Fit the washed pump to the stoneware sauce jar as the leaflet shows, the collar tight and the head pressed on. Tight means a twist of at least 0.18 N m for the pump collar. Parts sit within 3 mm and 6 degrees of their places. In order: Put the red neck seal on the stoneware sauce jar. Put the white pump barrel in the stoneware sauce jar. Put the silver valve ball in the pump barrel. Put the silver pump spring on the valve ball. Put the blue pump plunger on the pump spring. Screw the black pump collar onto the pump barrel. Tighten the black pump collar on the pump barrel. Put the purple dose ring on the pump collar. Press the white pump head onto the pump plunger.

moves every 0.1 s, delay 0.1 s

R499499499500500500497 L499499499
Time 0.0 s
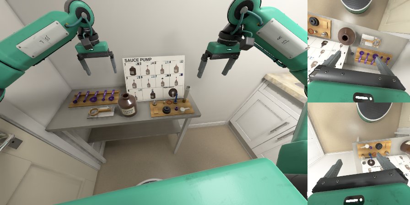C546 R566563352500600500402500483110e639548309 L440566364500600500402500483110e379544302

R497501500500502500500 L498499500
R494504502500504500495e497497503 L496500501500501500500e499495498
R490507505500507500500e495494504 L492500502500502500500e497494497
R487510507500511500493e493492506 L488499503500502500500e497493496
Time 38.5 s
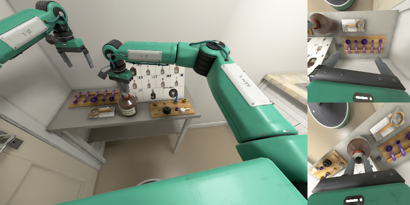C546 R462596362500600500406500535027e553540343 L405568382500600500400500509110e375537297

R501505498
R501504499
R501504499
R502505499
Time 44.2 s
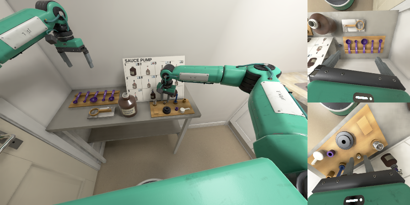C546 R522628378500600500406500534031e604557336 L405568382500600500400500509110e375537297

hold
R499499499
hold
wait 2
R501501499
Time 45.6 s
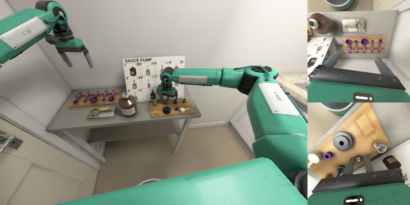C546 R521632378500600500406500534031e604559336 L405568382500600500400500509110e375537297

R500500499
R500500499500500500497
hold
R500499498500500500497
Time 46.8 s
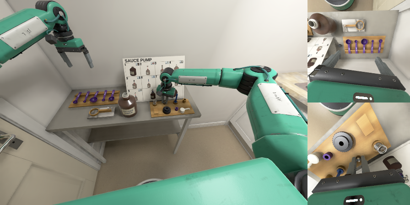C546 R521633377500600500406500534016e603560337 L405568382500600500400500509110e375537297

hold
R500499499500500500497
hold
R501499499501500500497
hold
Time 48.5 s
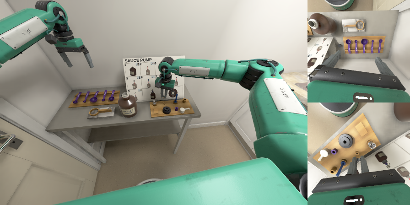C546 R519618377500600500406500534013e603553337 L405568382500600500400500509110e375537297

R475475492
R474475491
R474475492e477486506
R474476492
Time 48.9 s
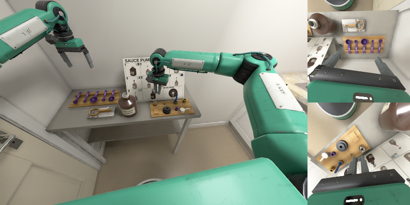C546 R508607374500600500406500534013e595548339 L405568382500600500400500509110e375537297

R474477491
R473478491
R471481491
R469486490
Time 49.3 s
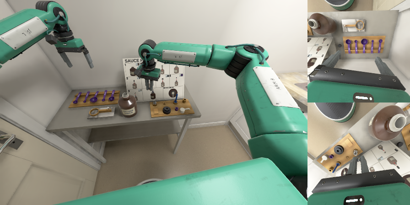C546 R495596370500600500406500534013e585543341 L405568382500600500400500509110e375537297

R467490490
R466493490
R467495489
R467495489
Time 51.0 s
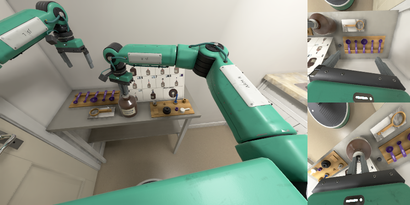C546 R462598362500600500406500534014e553542343 L405568382500600500400500509110e375537297

hold
hold
hold
hold
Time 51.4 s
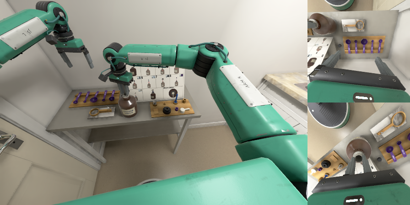C546 R462598362500600500406500534022e553542343 L405568382500600500400500509110e375537297

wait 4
R502499499
hold
R502499499
hold
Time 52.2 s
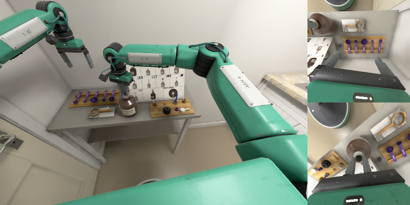C546 R462598362500600500406500534022e553542343 L405568382500600500400500509110e375537297

hold
R504494500
R508489501
R516490502
R525494504
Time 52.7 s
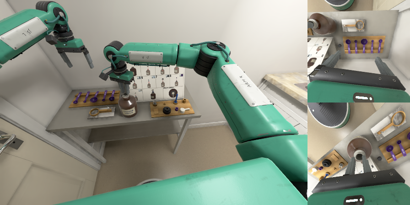C546 R463596362500600500406500534022e555541343 L405568382500600500400500509110e375537297

R533498507
R539501510
R540503510
R538505510500500500504
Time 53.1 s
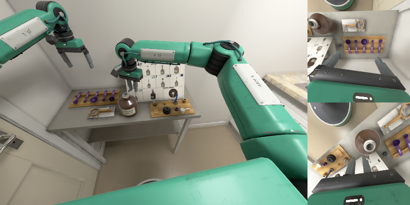C546 R476595366500600500406500534022e567541343 L405568382500600500400500509110e375537297

R534511510
R533517511500500500506
R531522511
R529525511500500500504
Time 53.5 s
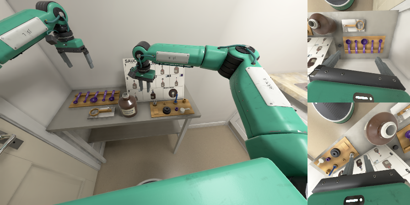C546 R491600370500600500406500534032e581544343 L405568382500600500400500509110e375537297

R526527509e516513498
R522528507e513512498
R513529504
R505527501
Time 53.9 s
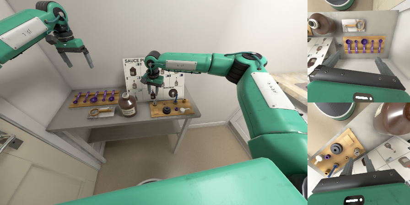C546 R502612375500600500406500534036e589550341 L405568382500600500400500509110e375537297

R502523500
R501516499
R501508499
hold
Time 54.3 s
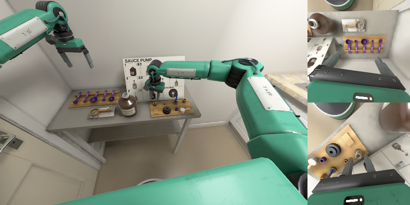C546 R504622375500600500406500534036e590555341 L405568382500600500400500509110e375537297

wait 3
R500499499
hold
hold
R500499499
hold
hold
R501501499
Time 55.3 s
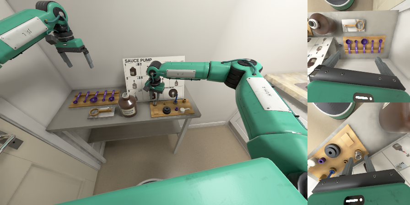C546 R504623376500600500406500534036e590555341 L405568382500600500400500509110e375537297

R501504499
R501506499
R502507498
R502508498
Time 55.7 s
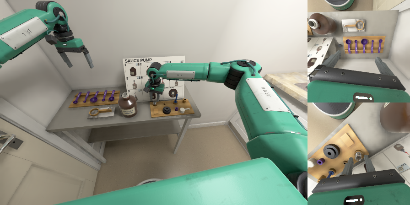C546 R504625376500600500406500534036e590556341 L405568382500600500400500509110e375537297

R501507499500501500500
R501506499
R501504499
R501502499
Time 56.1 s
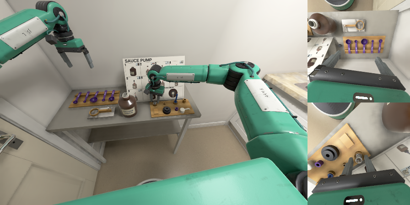C546 R504628375500600500406500535036e590558341 L405568382500600500400500509110e375537297

hold
hold
R501498499500500500497
hold
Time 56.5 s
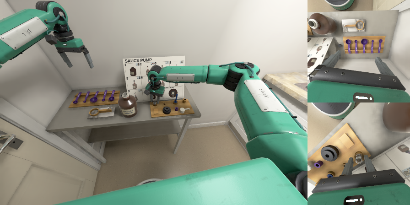C546 R504629375500600500406500535034e590558341 L405568382500600500400500509110e375537297

R500499499500500500497
hold
R501499499500500500497
R501499499
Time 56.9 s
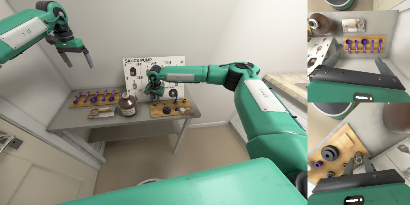C546 R504629375500600500406500535027e590558341 L405568382500600500400500509110e375537297

R501499499500500500497
hold
R500499499501500500497
hold
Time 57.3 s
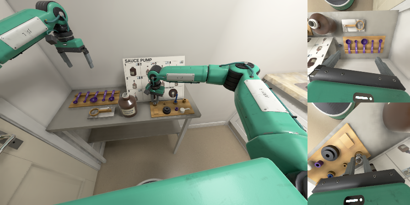C546 R504629375500600500406500535021e590558341 L405568382500600500400500509110e375537297

R500499499500500500497
hold
R501499499500500500497
hold
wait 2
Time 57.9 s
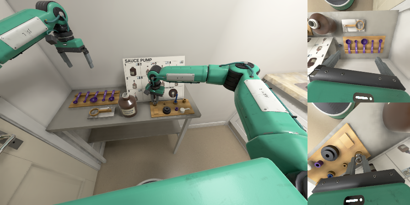C546 R504629375500600500406500535020e590558341 L405568382500600500400500509110e375537297

R500498499
R500495499
R500493499
R501494499
R501494499
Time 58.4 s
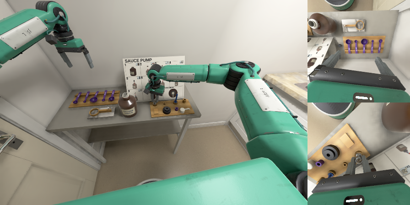C546 R504627375500600500406500535020e590557341 L405568382500600500400500509110e375537297

R501494499
R501495499
R501497499
hold
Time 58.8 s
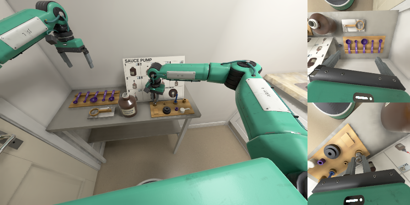C546 R504625375500600500406500535020e590556341 L405568382500600500400500509110e375537297

hold
R501493499
R501486499
R500478498
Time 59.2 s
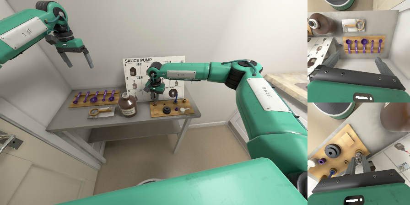C546 R505624375500600500406500535020e591556341 L405568382500600500400500509110e375537297

R499472498
R494468498
R489467496
R484467494e485483502
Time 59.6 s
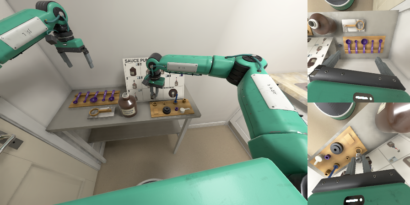C546 R503611375500600500406500535020e590551341 L405568382500600500400500509110e375537297

R481468493e482482502
R479470492
R478470492
R479470492
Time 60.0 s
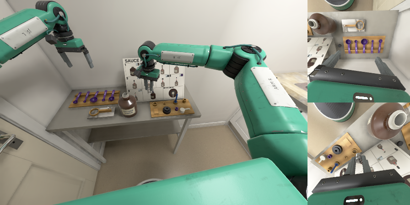C546 R494598372500600500406500535020e584543342 L405568382500600500400500509110e375537297

R480471492
R478474491
R475479490
R471487489
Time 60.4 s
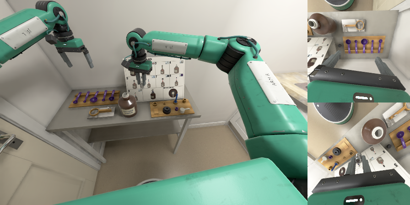C546 R484586369500600500406500535020e575537342 L405568382500600500400500509110e375537297

R469494489
R468498488
R469499488
R474504490
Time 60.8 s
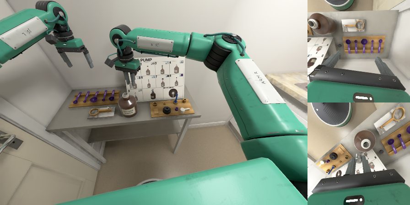C546 R470584364501600500406501535020e562535342 L405568382500600500400500509110e375537297

R480509493
R488511496
R493510498500499501500
R498506499
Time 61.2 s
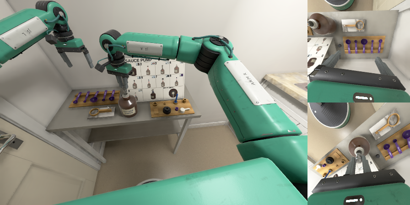C546 R462588362500600500406500534020e554537342 L405568382500600500400500509110e375537297

hold
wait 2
R501499499
hold
R501501499
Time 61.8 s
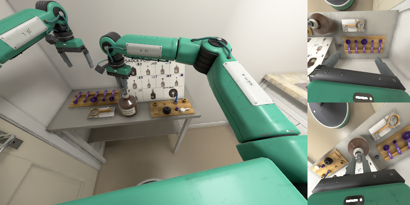C546 R461589362500600500406500534020e553538342 L405568382500600500400500509110e375537297

R502503498e499500500
R502505498
R502505499
R501505499
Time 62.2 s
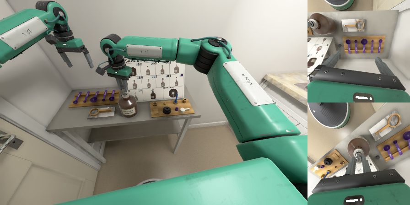C546 R462591362500600500406500534020e553537342 L405568382500600500400500509110e375537297

R501505499
R501505499
R502505499
R502504499
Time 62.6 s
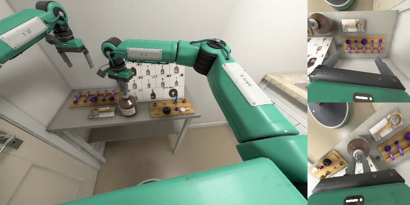C546 R462593362500600500406500534020e553539343 L405568382500600500400500509110e375537297

R502505499
R501505499
R501506499
R501505499
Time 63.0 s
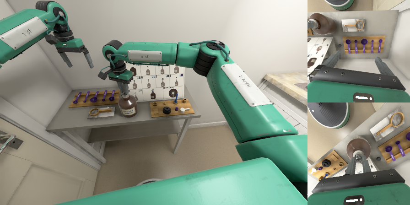C546 R462596362500600500406500534020e553540343 L405568382500600500400500509110e375537297

R502505499
hold
hold
hold
